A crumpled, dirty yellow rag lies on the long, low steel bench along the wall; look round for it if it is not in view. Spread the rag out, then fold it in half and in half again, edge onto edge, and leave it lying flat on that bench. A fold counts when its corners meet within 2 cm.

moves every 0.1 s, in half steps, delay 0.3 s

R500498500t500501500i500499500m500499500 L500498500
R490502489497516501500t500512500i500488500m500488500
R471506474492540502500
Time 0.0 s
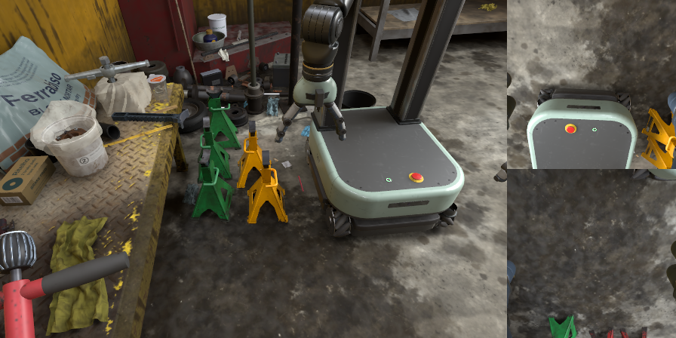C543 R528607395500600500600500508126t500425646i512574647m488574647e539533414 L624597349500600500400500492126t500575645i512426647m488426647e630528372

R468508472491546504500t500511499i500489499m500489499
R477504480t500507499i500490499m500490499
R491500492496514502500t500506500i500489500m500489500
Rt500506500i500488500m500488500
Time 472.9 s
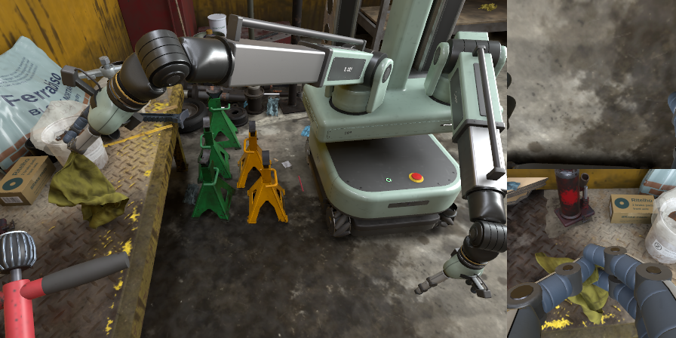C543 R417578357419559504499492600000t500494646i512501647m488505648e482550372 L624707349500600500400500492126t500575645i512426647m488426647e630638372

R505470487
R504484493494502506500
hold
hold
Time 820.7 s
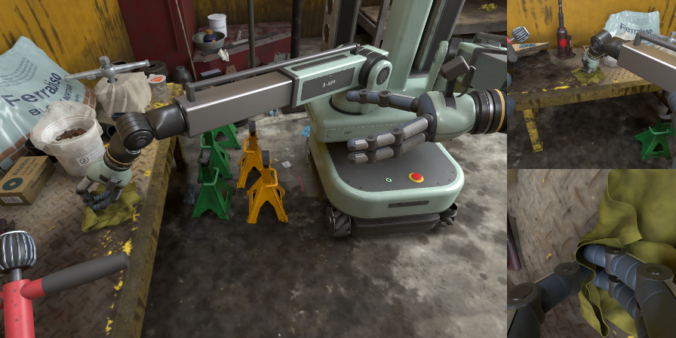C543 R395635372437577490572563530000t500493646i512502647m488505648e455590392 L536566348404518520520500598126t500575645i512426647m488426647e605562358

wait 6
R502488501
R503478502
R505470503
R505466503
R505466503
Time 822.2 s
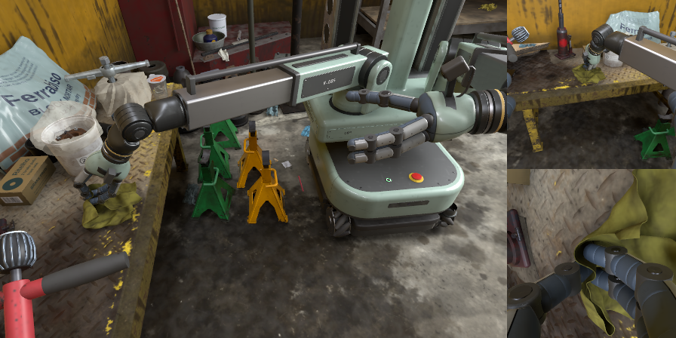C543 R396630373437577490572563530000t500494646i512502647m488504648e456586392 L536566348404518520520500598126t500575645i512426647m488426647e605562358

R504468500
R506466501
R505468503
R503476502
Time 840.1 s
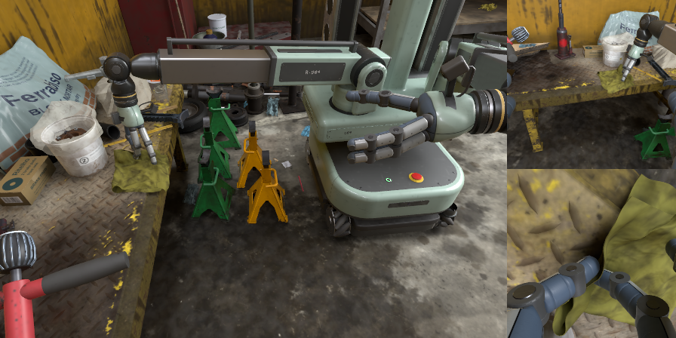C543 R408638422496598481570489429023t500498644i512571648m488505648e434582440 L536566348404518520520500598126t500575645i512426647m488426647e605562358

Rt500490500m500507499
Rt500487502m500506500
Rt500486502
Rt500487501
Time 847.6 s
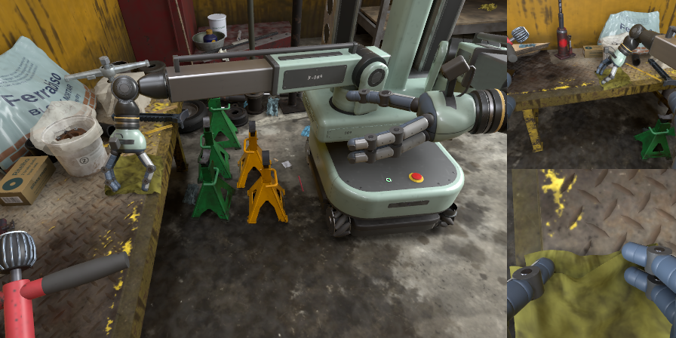C543 R412639389494584445400492499056t500460645i512531646m488535646e440590430 L536566348404518520520500598126t500575645i512426647m488426647e605562358

Rt500504500m500498501
Ri500502501m500499501
Rt500504500
R498496499t500503500
R498486499i500501500
R498482499m500500501
R500482500
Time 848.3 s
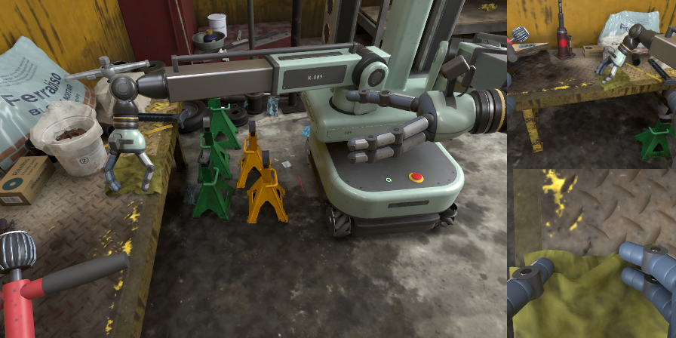C543 R411638389494584445400492498056t500459646i512531647m488533646e439590429 L536566348404518520520500598126t500575645i512426647m488426647e605562358

Rt500498500i500508500m500506500
hold
hold
hold
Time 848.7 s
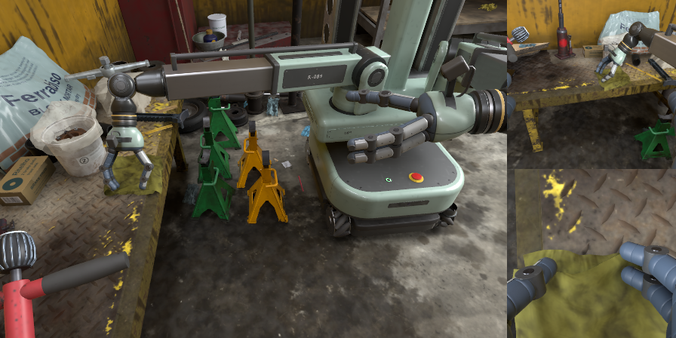C543 R411637388495584445400492498054t500462646i512532647m488533647e438588429 L536566348404518520520500598126t500575645i512426647m488426647e605562358

R504496498503506502500t500506500i500493500m500494500
R506496497505510503500t500512500i500488500m500488500
R510496494506514506500t500512500i500488500m500488500
R510496494508516507500t500504499i500497499m500497499
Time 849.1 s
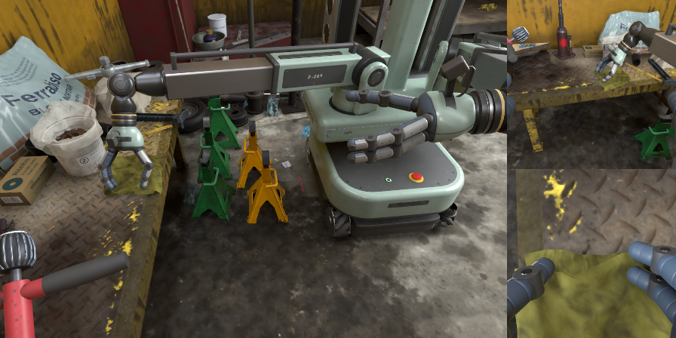C543 R411636388495584445400492498062t500460646i512539647m488539647e438588429 L536566348404518520520500598126t500575645i512426647m488426647e605562358

R510496494508518507500t500513497i500490498m500490498
R509496496508518507500t500505499i500496499m500496499
Rt500512497i500490498m500490498
Rt500497501i500501501m500501501
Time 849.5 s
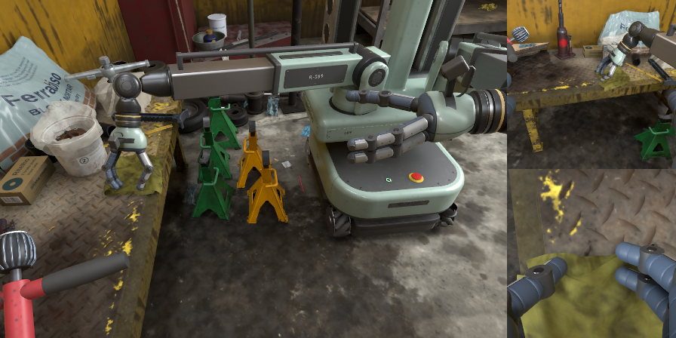C543 R412636388488585449401489505041t500471645i512528647m488528646e442587427 L536566348404518520520500598126t500575645i512426647m488426647e605562358

hold
Rt500494502
hold
Ri500501500
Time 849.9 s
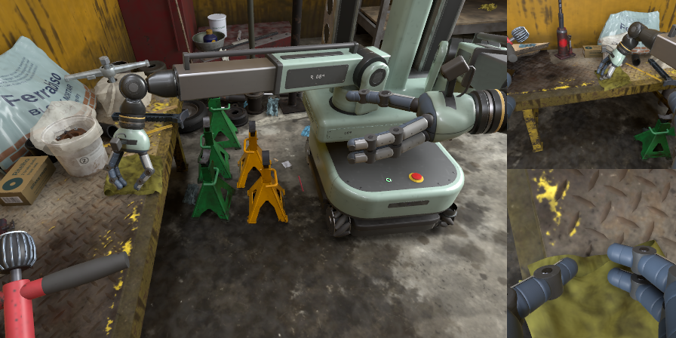C543 R413636388483586452402487512027t500478644i512522646m488522646e447586425 L536566348404518520520500598126t500575645i512426647m488426647e605562358

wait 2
R503506499
R503512499
R501516498
R501512498
hold
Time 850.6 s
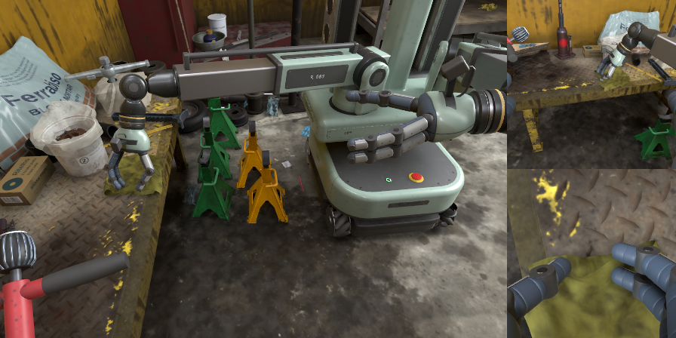C543 R413637387483586453402487512034t500474645i512525647m488525646e447587425 L536566348404518520520500598126t500575645i512426647m488426647e605562358

R500506500
hold
Rt500498501
hold
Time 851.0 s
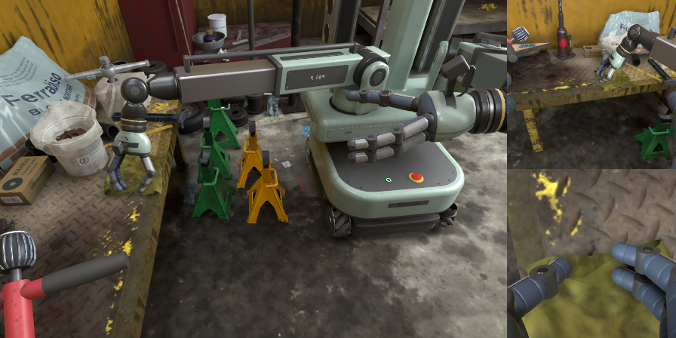C543 R413638387483586452402487512033t500475645i512525647m488525646e447588425 L536566348404518520520500598126t500575645i512426647m488426647e605562358

hold
Rm500516501
Rm500517501
Rm500517501
Rm500514499
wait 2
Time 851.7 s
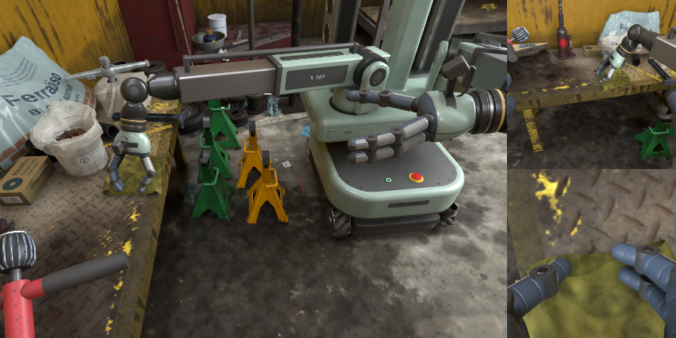C543 R413638387483586452401487512038t500474645i512525647m488535648e447588425 L536566348404518520520500598126t500575645i512426647m488426647e605562358

hold
hold
hold
R500492500
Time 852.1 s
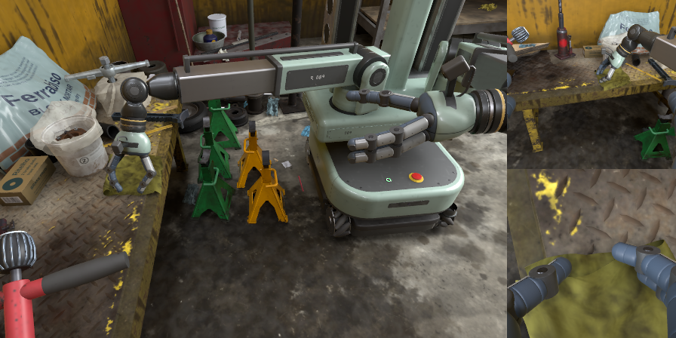C543 R413638387483586452401487512045t500474645i512525647m488548647e447588425 L536566348404518520520500598126t500575645i512426647m488426647e605562358

R500482500
R500480500
hold
hold
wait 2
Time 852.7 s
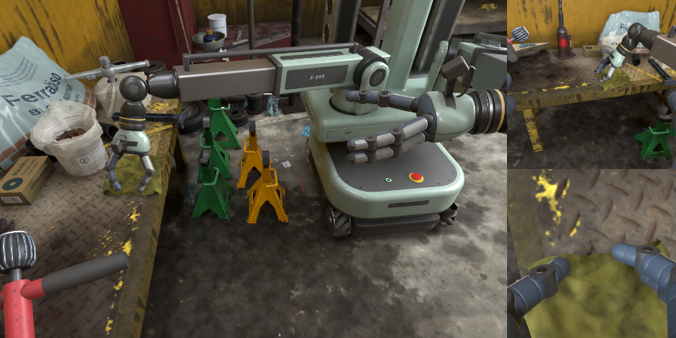C543 R413637387483586452402487512047t500473646i512525647m488549647e447587425 L536566348404518520520500598126t500575645i512426647m488426647e605562358

Rm500483500
hold
Rm500484500
Rm500486500
hold
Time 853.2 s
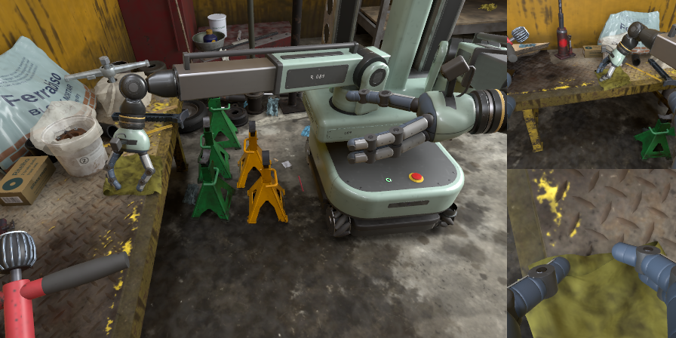C543 R413636387483586453402487512046t500473646i512525647m488546647e447586425 L536566348404518520520500598126t500575645i512426647m488426647e605562358

hold
hold
hold
hold
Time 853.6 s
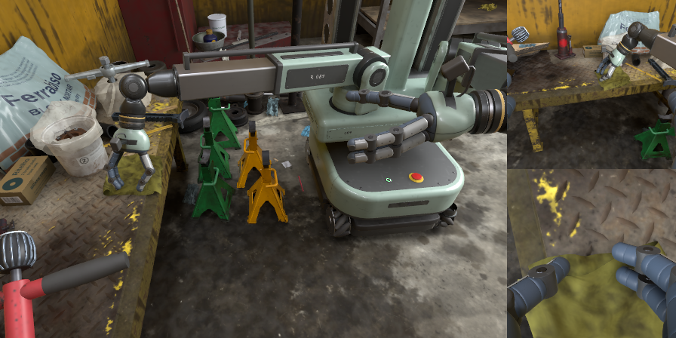C543 R413636387483586453402487512036t500473646i512525647m488527647e447586425 L536566348404518520520500598126t500575645i512426647m488426647e605562358

R498504499507494492500
R495510497513488486500
R495514497512488488500
R498514499
R500510500
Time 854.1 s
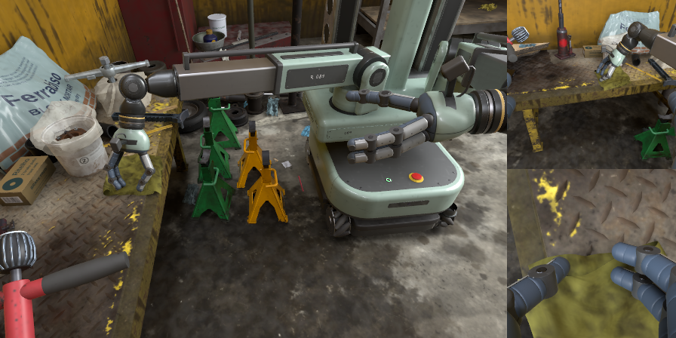C543 R413636387484587453401488511034t500473646i512525647m488524647e446586425 L536566348404518520520500598126t500575645i512426647m488426647e605562358

R503506499501500498500m500501500
hold
Rm500502501
hold
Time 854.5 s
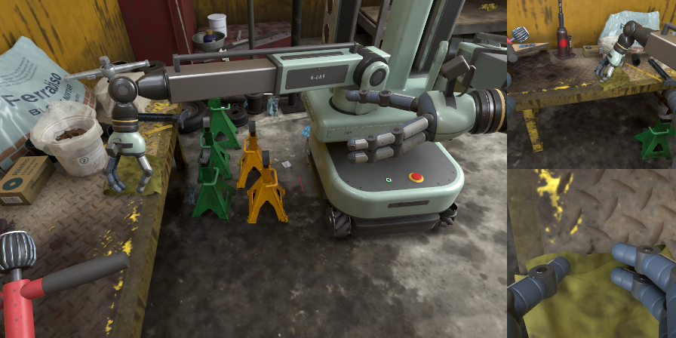C543 R412638387491590457400492505034t500473646i512525647m488524646e442586422 L536566348404518520520500598126t500575645i512426647m488426647e605562358

hold
R500506500m500514500
hold
Rm500515500
Rm500515500
Rm500505500
Rm500498500
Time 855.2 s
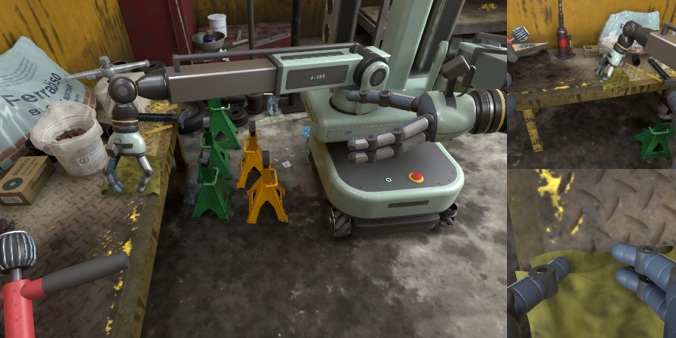C543 R413639387491590457400493505038t500474646i512525647m488532646e441586422 L536566348404518520520500598126t500575645i512426647m488426647e605562358

Rm500494500
hold
hold
hold
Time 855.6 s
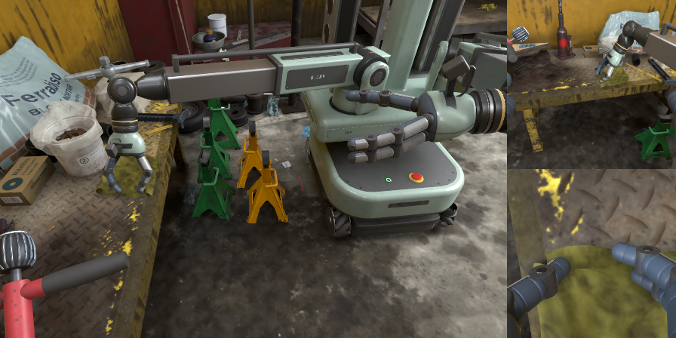C543 R413639387492590457400493505043t500474645i512525647m488541646e441586422 L536566348404518520520500598126t500575645i512426647m488426647e605562358

R502490501t500492500i500508500m500494501
R502478501500502500500t500490500m500493501
R506466497499514502500t500490500m500493501
R513460494495528504500t500497500m500498500
R520458489494542506500t500501500
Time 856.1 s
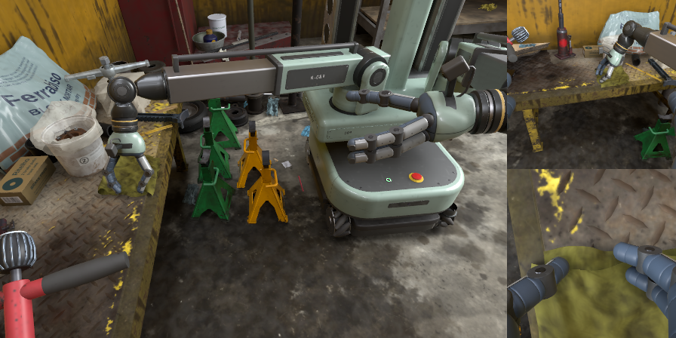C543 R412638387492590457400493505045t500470646i512528647m488536647e441586422 L536566348404518520520500598126t500575645i512426647m488426647e605562358

R524456486491552507500m500502500
R528454484490560508500
R531456483490566508500m500501500
R531458483490568508500
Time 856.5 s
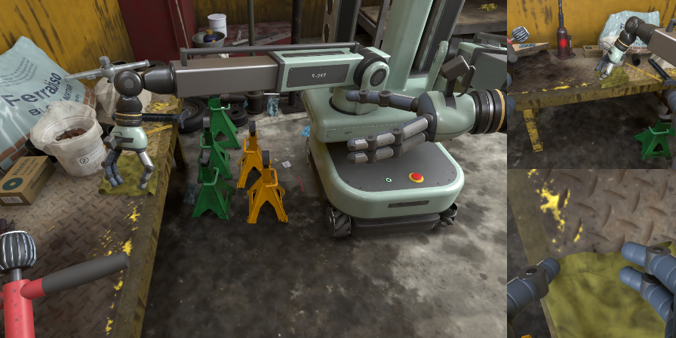C543 R414632386483589457403492522050t500465646i512533647m488532647e446582422 L536566348404518520520500598126t500575645i512426647m488426647e605562358

R531462483490570508500
R529468482490568508500
R527474481490564508500
R523478484491556507500
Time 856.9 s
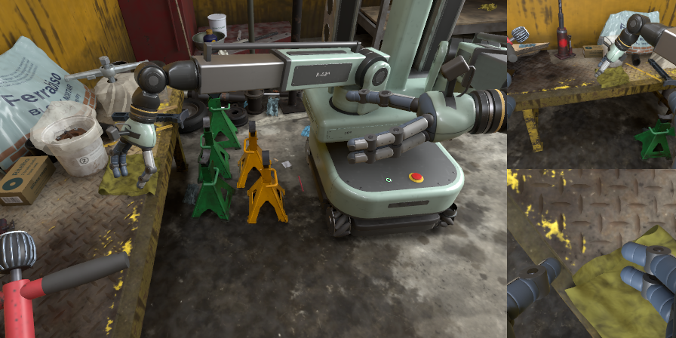C543 R419625383464585463418490557050t500466646i512533647m488533647e461578418 L536566348404518520520500598126t500575645i512426647m488426647e605562358

R521484487494546506500
R514488492495530504500
R507494495498516503500
hold
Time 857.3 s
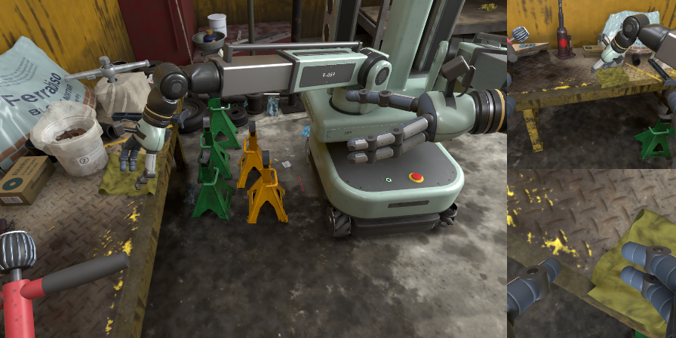C543 R422621381449582474444491582050t500466646i512533647m488533647e474577410 L536566348404518520520500598126t500575645i512426647m488426647e605562358

hold
hold
hold
R494500510500514500500t500494500i500507500m500506500
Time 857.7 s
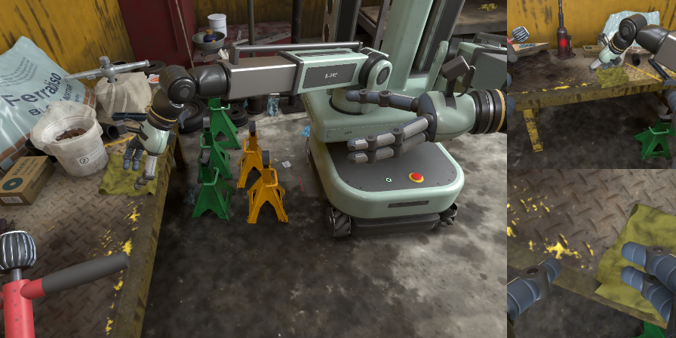C543 R424621380445581479452491588050t500466646i512533647m488533647e477576407 L536566348404518520520500598126t500575645i512426647m488426647e605562358

R485506521501528503500
R476510533500542504500
R471514538499552506500i500502500
R467518545499560506500
R463522548500566507500
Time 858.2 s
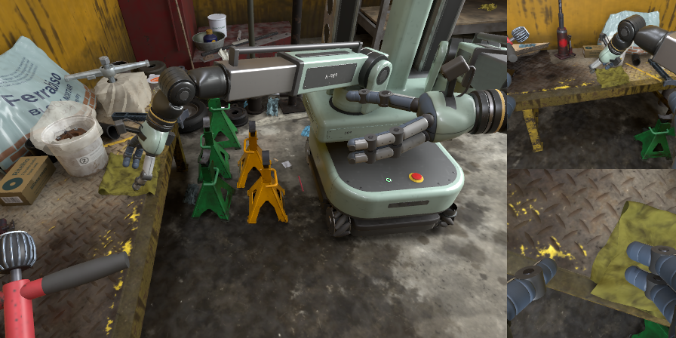C543 R422622382443581484461491592060t500461646i512538647m488537647e477577406 L536566348404518520520500598126t500575645i512426647m488426647e605562358

R461528551499570509500
R459528550499570509500
R461532551499568509500
R463530548500564507500
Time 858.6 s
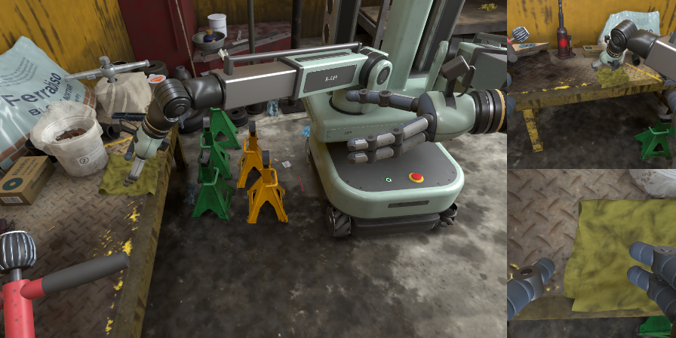C543 R416625390438579504495490599062t500460646i512539647m488539647e475581403 L536566348404518520520500598126t500575645i512426647m488426647e605562358

R466528543500556507500
R473526535501546505500
R482528522500530504500
R491532511
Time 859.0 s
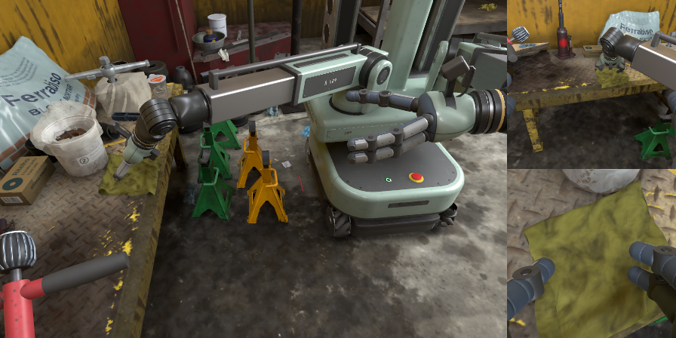C543 R409631399441576528533491594062t500460646i512539647m488539647e467586397 L536566348404518520520500598126t500575645i512426647m488426647e605562358

R498530503
R502522501
R502514501
R503508499
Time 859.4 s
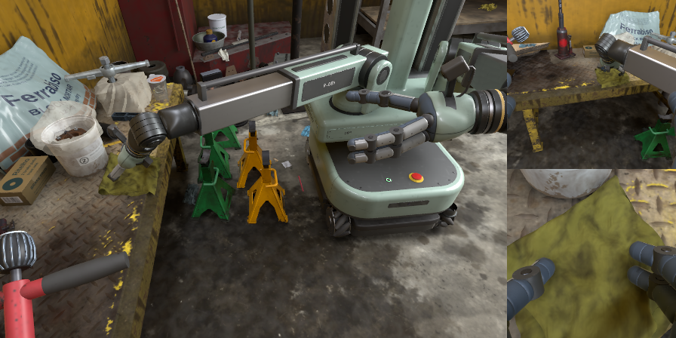C543 R406636403445575537549492587062t500460646i512539647m488539647e461592395 L536566348404518520520500598126t500575645i512426647m488426647e605562358

Rm500501500
R501504498
hold
Rm500501500
Rm500501500
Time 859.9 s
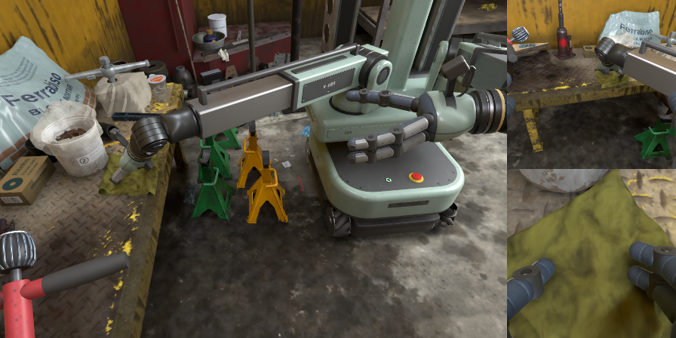C543 R406638403445574538549492587062t500460646i512539647m488539647e461594394 L536566348404518520520500598126t500575645i512426647m488426647e605562358

hold
R502502497
R505502491498496499500
R506502485498494499500
R509502480498492499500
R509502477499492502500
R509502477499490502500
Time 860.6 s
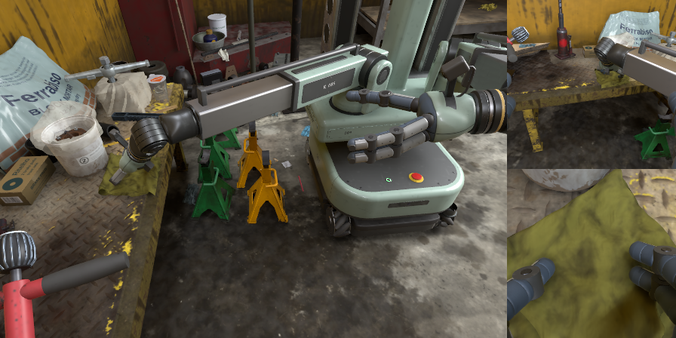C543 R406639403445574537548492587063t500460646i512539647m488541646e461594394 L536566348404518520520500598126t500575645i512426647m488426647e605562358

R508502479499490502500t500499500m500497501
R508502479498490499500
R507502481498488499500m500495501
R504502481498480499500m500494500
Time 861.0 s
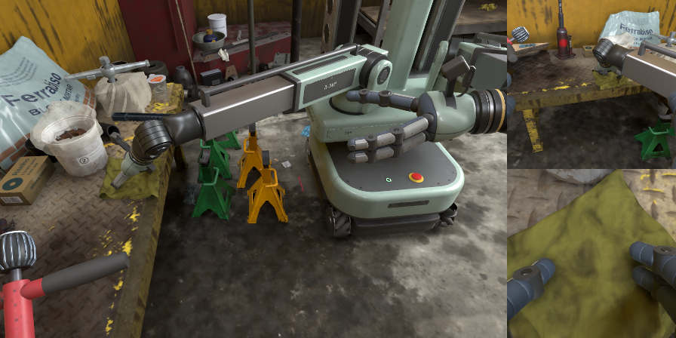C543 R407639399443574535543492590064t500460645i512539647m488543646e463595393 L536566348404518520520500598126t500575645i512426647m488426647e605562358

R503502483497474501500m500493500
R500502484497470501500t500503500i500498500m500498500
R499502486497470501500t500507499i500495499m500496499
R499502486497470501500
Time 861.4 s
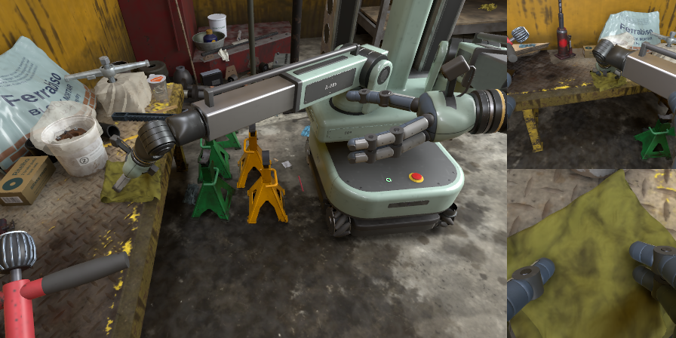C543 R408639396440574530536491593064t500460645i512539647m488543647e465594392 L536566348404518520520500598126t500575645i512426647m488426647e605562358

R498502487497470501500i500496500
R498500487497468501500t500502500i500497500m500495500
R499500490498474499500
R500500493
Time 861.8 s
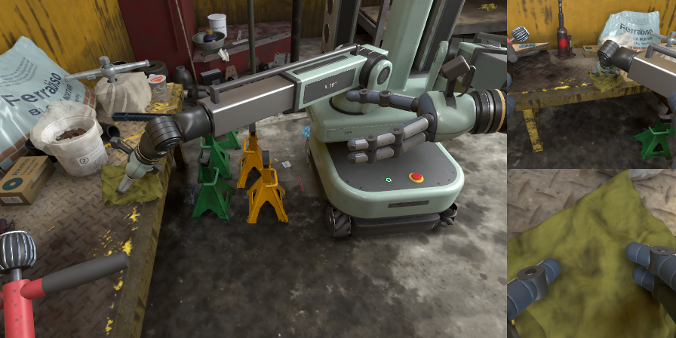C543 R408639394436574519520492598056t500466645i512535646m488543646e467595396 L536566348404518520520500598126t500575645i512426647m488426647e605562358

hold
Rt500499501
hold
hold
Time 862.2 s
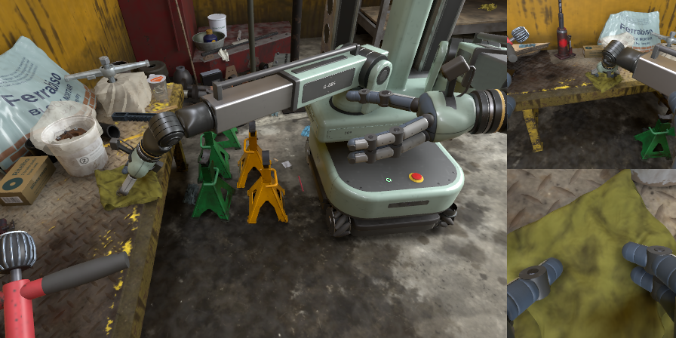C543 R408639392434575511507492599053t500467645i512533646m488541646e469594399 L536566348404518520520500598126t500575645i512426647m488426647e605562358

R499502497497490501500
R496502495497480501500
R494502494499474502500
R491502495499472502500
R493502496498470499500
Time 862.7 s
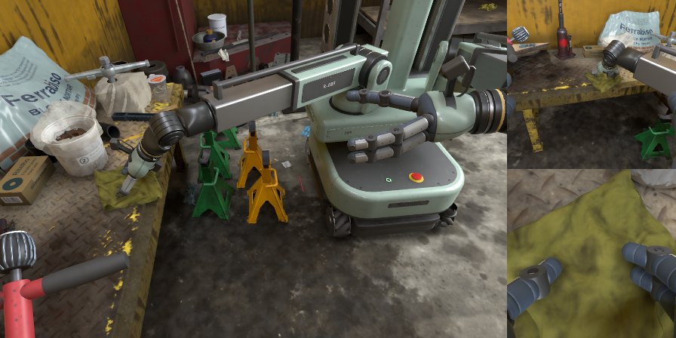C543 R408639392434575509504492600054t500466646i512533646m488541646e469594400 L536566348404518520520500598126t500575645i512426647m488426647e605562358

R493502496498470499500
R494502494498470499500
R492502493497470501500
R493502496497470501500
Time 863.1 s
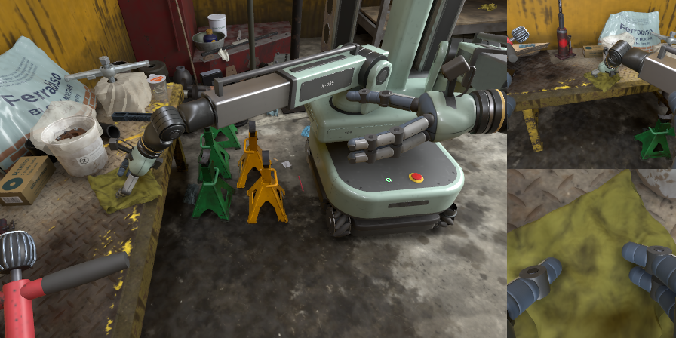C543 R407639391433575498488492599054t500466646i512533646m488540646e469595404 L536566348404518520520500598126t500575645i512426647m488426647e605562358

R495502497497470501500
R498502499498468499500
R498502499498468499500
R498502499498468499500
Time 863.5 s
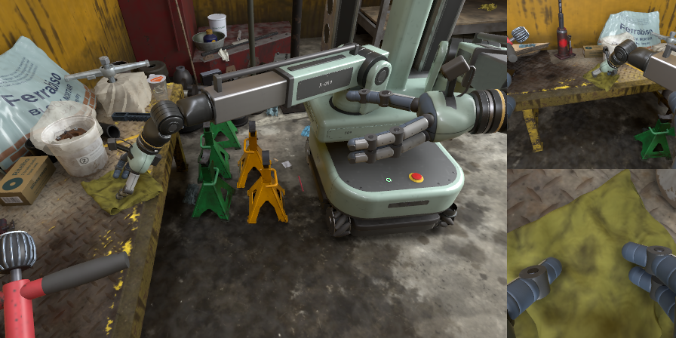C543 R406639390435574487472492596053t500466646i512533646m488540646e467595409 L536566348404518520520500598126t500575645i512426647m488426647e605562358

R497502498497468501500
R497502498497468501500
R498502496498468499500
R498502499498470499500
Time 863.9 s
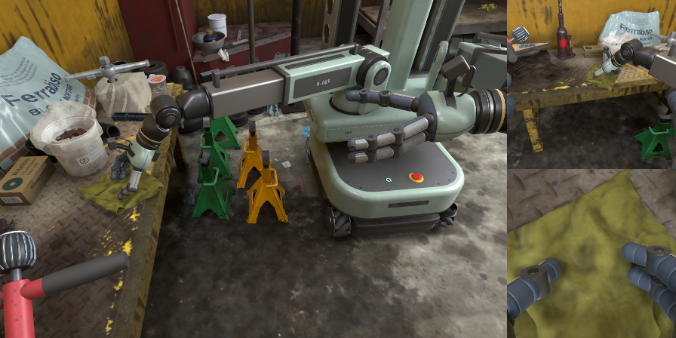C543 R406639389438575476456492589053t500466646i512533646m488539646e466594415 L536566348404518520520500598126t500575645i512426647m488426647e605562358

R500502500498468499500
R500502500498468499500
R500502500498468499500
R500502500498468499500
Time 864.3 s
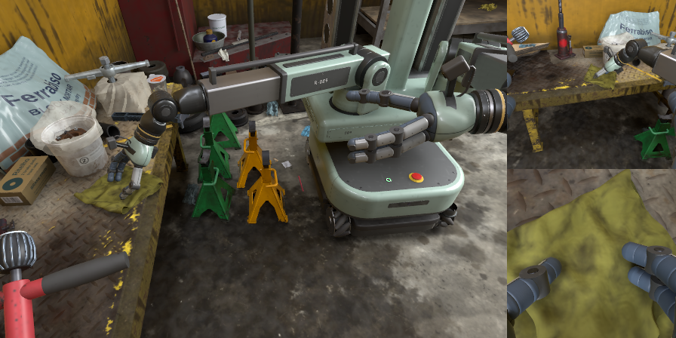C543 R405639389443575465441492580053t500466646i512533646m488539646e463595420 L536566348404518520520500598126t500575645i512426647m488426647e605562358

R500502500498468499500
R499502502498468499500
R500502500498468499500
R500502500498466499500
